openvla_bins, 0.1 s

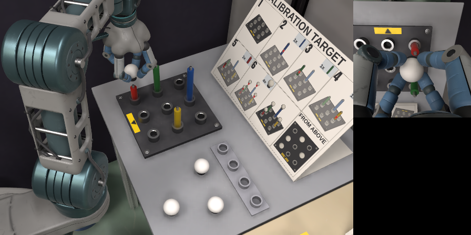R -117 -123 946, 1 61 79, 34 -75 57, 29, tips 0 -25 156, 24 0 156, 0 24 157, -24 0 156. Base. Camera 823, -1 -61 -80

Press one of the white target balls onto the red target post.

128 131 132 128 128 128 24 128 128 128 128 128 128 128 128 128 128 128 128 128 128 128
